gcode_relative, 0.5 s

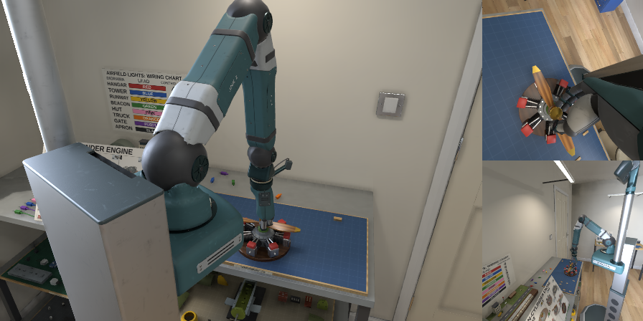R 439 90 126, 41 44 -80, -54 -59 -60, 28, tips 14 25 124, 24 66 126, 6 69 126. Base. Camera -278 -458 794, 66 59 -47, 66 -75 -1

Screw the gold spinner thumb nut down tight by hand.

G91 G1 X4.2 Y-0.1 Z0.8 A0.3 B0.2 C54.7 S38.7
M100 (thumb) 0.4 -1.3 0.0
M100 (index) -0.6 3.3 -0.4
M100 (middle) 0.0 1.1 -0.6
